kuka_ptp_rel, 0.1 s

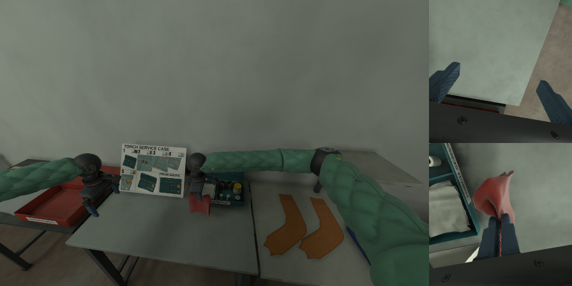R joints 80 26 -93 111 -102 86 6, 645 52 136, 0 0 -100, -98 18 0, 5. L joints 91 79 -103 122 83 -80 -57, 602 460 172, 0 0 -100, -98 18 0, 110. Torso joints 753. Camera 154 1 718, 87 -4 -49, -5 -100 0

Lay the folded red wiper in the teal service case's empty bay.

R: PTP_REL {A1 -0.03, A2 0.00, A3 0.01, A4 -0.49, A5 0.01, A6 -0.09, A7 -0.48}
R: GRIP(1.8)
